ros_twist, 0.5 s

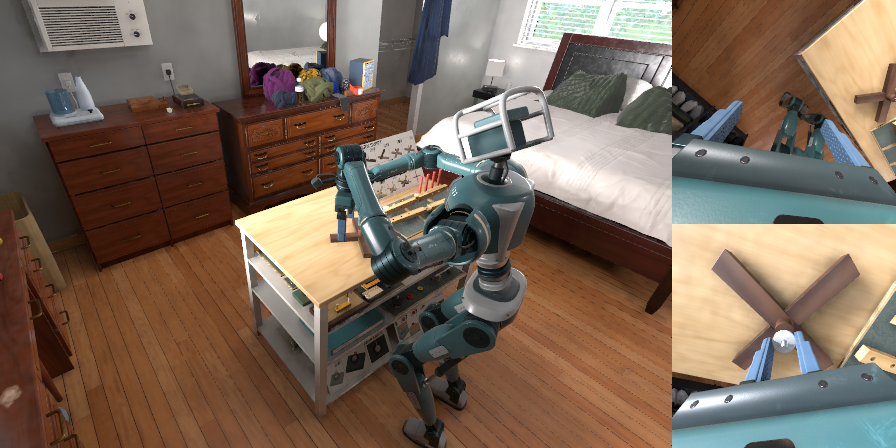R 516 -57 94, 0 0 -100, 24 -97 0, 30. L 309 382 387, 0 0 -100, 39 -92 0, 110. Base. Camera -181 1126 978, 48 -68 -55, -81 -59 3

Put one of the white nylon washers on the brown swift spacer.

right_twist: {linear: {x: 0.000, y: -0.003, z: -0.048}, angular: {x: 0.00, y: 0.00, z: 0.00}}
right_gripper: {position: 0.000}
left_twist: {linear: {x: 0.000, y: 0.000, z: 0.000}, angular: {x: 0.00, y: 0.00, z: 0.00}}
left_gripper: {position: 0.110}
cmd_vel: {linear: {x: 0.000, y: 0.000}, angular: {z: 0.000}}
